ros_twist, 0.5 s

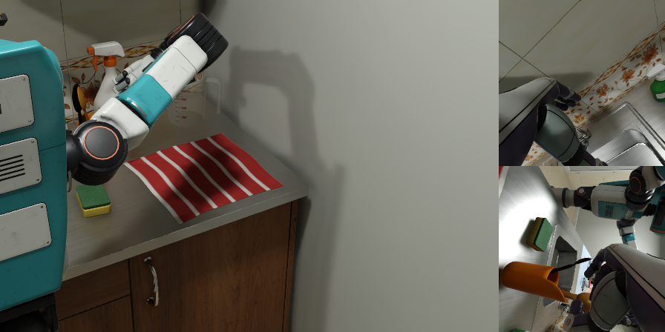R 477 -416 190, 48 62 -62, -75 65 7, 19, tips 17 21 105, 17 75 105, 6 36 87, -9 31 78, -18 32 70. L 563 -97 309, 0 0 -100, -100 0 0, 93, tips 15 10 122, 21 -103 119, 4 -105 123, -13 -106 119, -28 -102 98. Camera -1085 204 1086, 70 -46 -54, -53 -85 3

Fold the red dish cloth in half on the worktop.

right_twist: {linear: {x: -0.109, y: -0.077, z: -0.067}, angular: {x: 0.51, y: 0.10, z: -0.45}}
right_gripper: {position: 0.028}
right_thumb: {thumb_x: 0.000, thumb_y: -0.005, thumb_z: 0.000}
right_index: {index_x: 0.000, index_y: 0.003, index_z: 0.003}
right_middle: {middle_x: 0.000, middle_y: 0.000, middle_z: 0.000}
right_ring: {ring_x: 0.000, ring_y: 0.000, ring_z: 0.000}
right_little: {little_x: 0.000, little_y: 0.000, little_z: 0.000}
left_twist: {linear: {x: 0.000, y: 0.000, z: 0.000}, angular: {x: 0.00, y: 0.00, z: 0.00}}
left_gripper: {position: 0.093}
left_thumb: {thumb_x: 0.000, thumb_y: 0.000, thumb_z: 0.000}
left_index: {index_x: 0.000, index_y: 0.000, index_z: 0.000}
left_middle: {middle_x: 0.000, middle_y: 0.000, middle_z: 0.000}
left_ring: {ring_x: 0.000, ring_y: 0.000, ring_z: 0.000}
left_little: {little_x: 0.000, little_y: 0.000, little_z: 0.000}
